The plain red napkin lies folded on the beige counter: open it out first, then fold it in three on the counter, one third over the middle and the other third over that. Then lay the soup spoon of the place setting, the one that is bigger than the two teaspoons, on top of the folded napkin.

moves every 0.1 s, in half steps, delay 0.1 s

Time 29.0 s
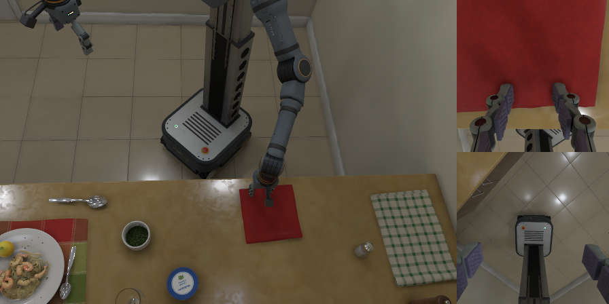C563 R414698428500600500425500566106e436669502 L555818373500600500400500490046e573740450

L521500512
L527500515500504500500
L532500516500504500500
L536500516500504500500
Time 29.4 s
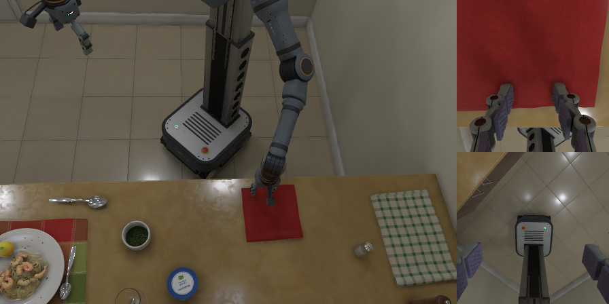C563 R414698428500600500425500566106e436668502 L557818374500600500400500491046e575739451

L538500515500504500500
L538500517500504500500
L538500517500504500500
L536500517500504500500
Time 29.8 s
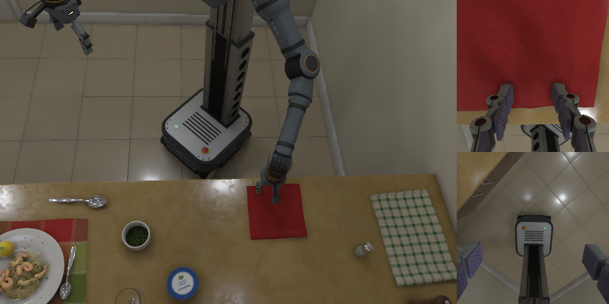C563 R414698428500600500425500566106e436668502 L562818376500600500400500493046e580736452

L536500517500504498500
L534500516500504498500
L529500515500504500500
L525500513
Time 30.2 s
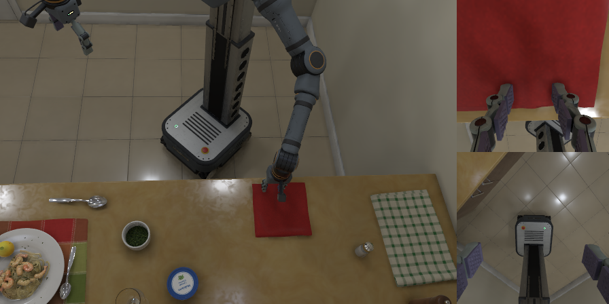C563 R414698428500600500425500566106e436668502 L567818378500600500400500495046e584733453

L518500511500502500500
L514500510
hold
hold
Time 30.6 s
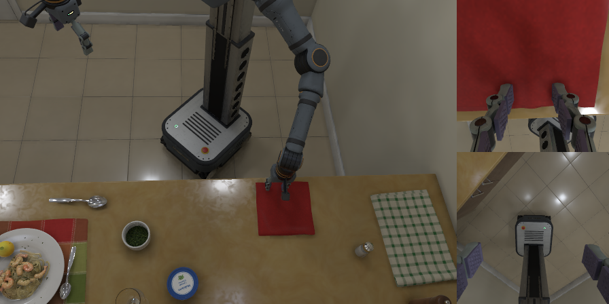C563 R414698428500600500425500566106e436668502 L570818379500600500400500497046e586731453

hold
hold
L503496504
L503492504500502500500
L501486504500506500500
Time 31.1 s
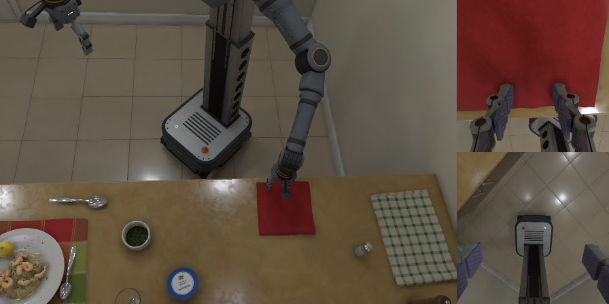C563 R414698428500600500425500566106e436668502 L570818379500600500400500497046e586730453

L501482504500512500500
L499482504
hold
hold
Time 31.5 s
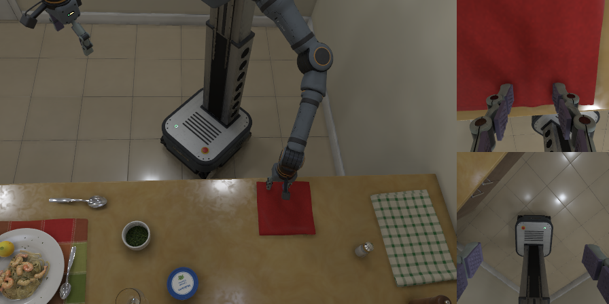C563 R414698428500600500425500566106e436668502 L570817379500600500400500501046e587728453

hold
hold
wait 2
L503496504498506500490
L503496504498512500500
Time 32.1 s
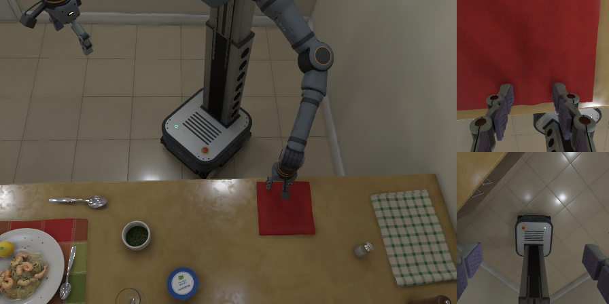C563 R414698428500600500425500566106e436668502 L570816379500600501400500502046e587728453

L505494505498520500500
L507494505500528500500
L509494504500536500500
L511494506500542500500
